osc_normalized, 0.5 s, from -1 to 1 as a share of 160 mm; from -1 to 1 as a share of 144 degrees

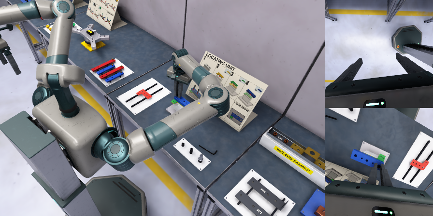R 616 -120 127, 0 0 -100, -11 99 0, 12. L 78 571 315, 0 0 -100, 0 -100 0, 128. Base. Camera -199 -664 1069, 53 43 -73, 63 -78 0

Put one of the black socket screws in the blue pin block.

[0.003, -0.010, 0.005, -0.001, 0.001, -0.430, 1.00, 0.000, 0.000, 0.000, 0.000, 0.000, 0.000, -1.00, 0.000, 0.000, 0.000]
